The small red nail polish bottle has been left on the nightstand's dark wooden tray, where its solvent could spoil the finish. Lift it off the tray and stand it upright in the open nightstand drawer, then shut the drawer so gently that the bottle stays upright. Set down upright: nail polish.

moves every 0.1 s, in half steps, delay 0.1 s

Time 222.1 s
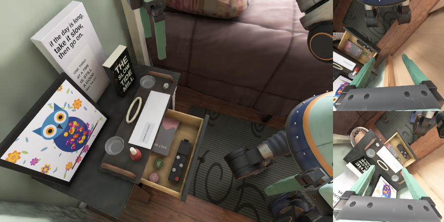C559 R490574342501600500541500409080e550523380 L545582249500600499542499409080e578539188

hold
R499500502
R499502510500502500500
R498506522499506502500
R498512537497512503500
R499518548497516503500
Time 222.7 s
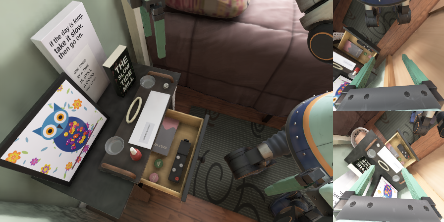C559 R490574345500600500540500408080e550525381 L545582249500600499542499409080e578539188

R498526558498518501500
R499538560496518501500
R499550560494520500500
R502560552494520500500e513566533
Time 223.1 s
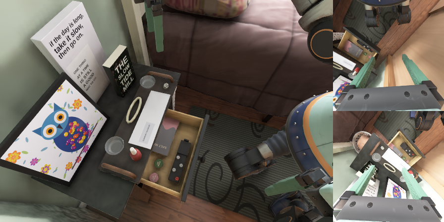C559 R489580357498600497527497404080e554534389 L545582249500600500542500409080e578539188

R499572539494518500500
R496580520492514498500
R494588498493510496500e489592509
R488588476493506496500e478600496
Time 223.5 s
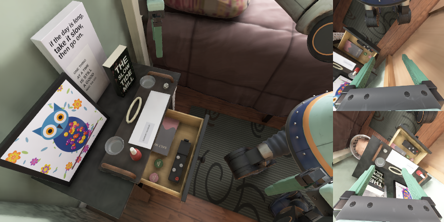C559 R489595365498600491515491401080e556551395 L545582249500600500542499409080e578539188

R481584449494502498500e470596481
R478574425496496501500e460590466
R472558407497492503500e453580453
R469544391498488506500e444566440
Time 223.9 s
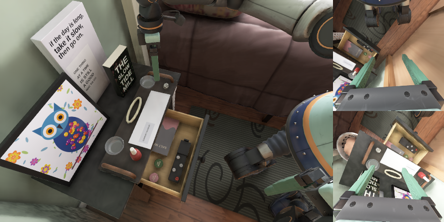C559 R486613355499599486513486402080e549572391 L545582249500600499542499409080e578539188

R468528381501484511500e444552434
R470510379502484513500e445538430
R472494380502484515500e447524429
R475484385503484518500e451512430
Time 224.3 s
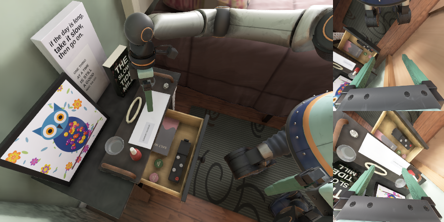C559 R479620329495599487524488404080e537584377 L545582249500600499542499409080e578539188

R480476395505484518500e458504434
R485472406503486518500e465498440
R489472422502488515500e473494451
R493474438502490513500
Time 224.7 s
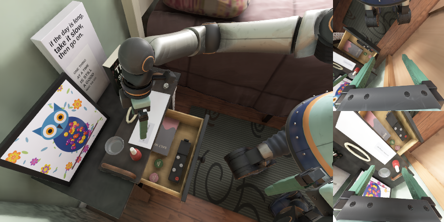C559 R474615306484598489537495407080e527585362 L545582249500600499542499409080e578539188

R496480457503494511500
R498488477
R501496490499498502500
hold
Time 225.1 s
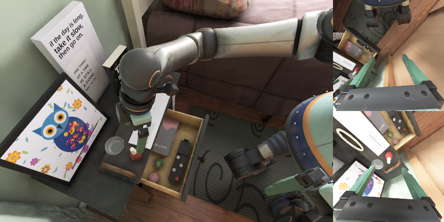C559 R473611296477597490541500409080e524584355 L545582249500600499542499409080e578539188

hold
hold
R496512499500500500494
R492526498500500500483
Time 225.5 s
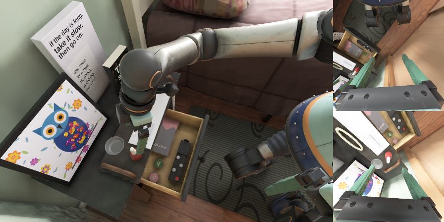C559 R473611296476597489542500409080e524584355 L545582249500600499542499409080e578539188

R489542495
R487550494500500500483
R485554494
R485554494500500500486
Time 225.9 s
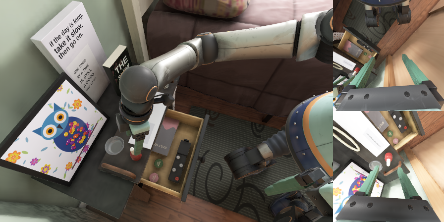C559 R471620295477597489542500409052e525587355 L545582249500600499542499409080e578539188

R485556494
R485552494500500500493
R489540495
R492526498499500502464
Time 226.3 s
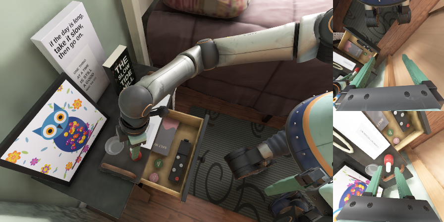C559 R468632293477597489542500409036e526591353 L545582249500600499542499409080e578539188

R496514499
R499506498
hold
hold
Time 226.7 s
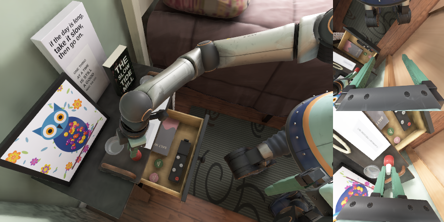C559 R467635293476597489542500409015e526592352 L545582249500600499542499409080e578539188

R502488501500502500500
R501472502500504500500
R506446508498514499500
R519432520499524498500
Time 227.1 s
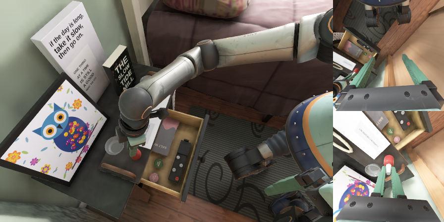C559 R467631293476597490539500408014e526592352 L545582249500600499542499409080e578539188

R542442541500532500500
R562464561500534500500e522490560
R573486571501536498500e534490576
R577496574501536498500e539476584
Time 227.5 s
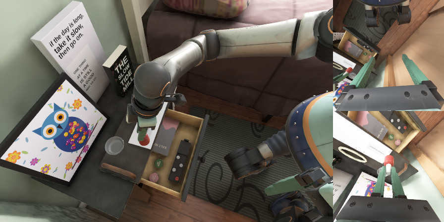C559 R477620303474596495517500401014e528589360 L545582249500600500542499409080e578539188

R579502574501536498500e544468585
R579502574501534498500
R581506575499536498500
R579514572499536498500
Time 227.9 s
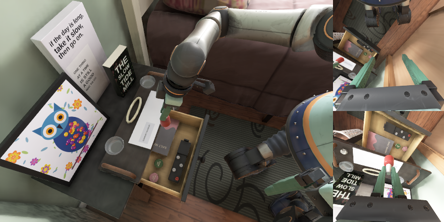C559 R494620319473596502490500400014e538583378 L545582249500600500542499409080e578539188

R574530569501534498500
R567546563501530498500
R552568550501518498500
R538586536
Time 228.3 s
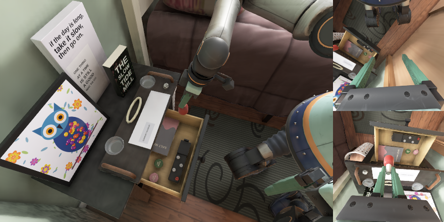C559 R510628334475596509467500406014e551567393 L545582249500600500542499409080e578539188

R522598519
R510602507
R503604503
R502604501
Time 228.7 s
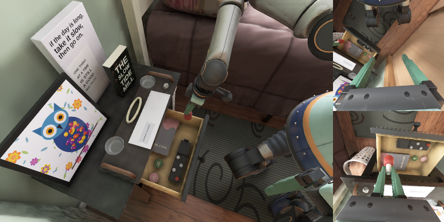C559 R514649338476597509466500406014e554566395 L545582249500600499542499409080e578539188

R500604500
R500600500
R500586500
R500572500
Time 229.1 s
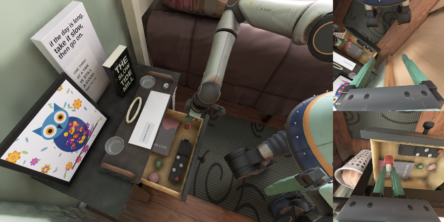C559 R514672338476597509466500406014e554581392 L545582249500600499542499409080e578539188

R500548500
R500530500
R500512500
hold
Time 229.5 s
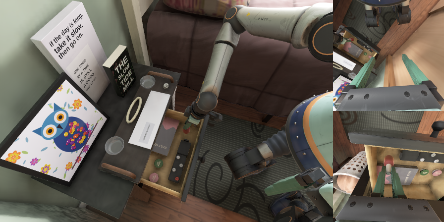C559 R514682338476597509466500406014e555589389 L545582249500600499542499409080e578539188

hold
hold
R500510500
R500522500
R500530500
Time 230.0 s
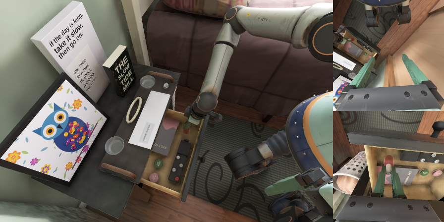C559 R514682338476597509466500406014e555590389 L545582249500600499542499409080e578539188

R499532502
R502532501
R502526501
R500518500
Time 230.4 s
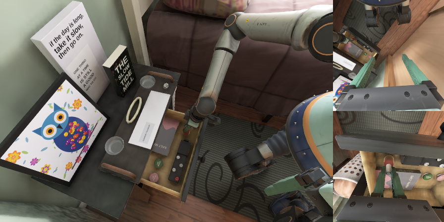C559 R514689338476597509466500406014e556594387 L545582249500600499542499409080e578539188

R500510500
R500506500
R500506500498502499521
hold
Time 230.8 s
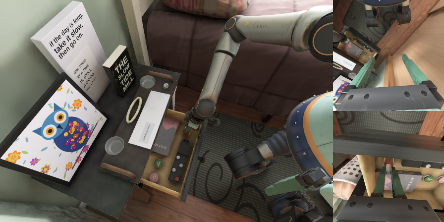C559 R514691338476597509466500406014e556595386 L545582249500600499542500409080e578539188

R500504500500500500500
hold
hold
hold
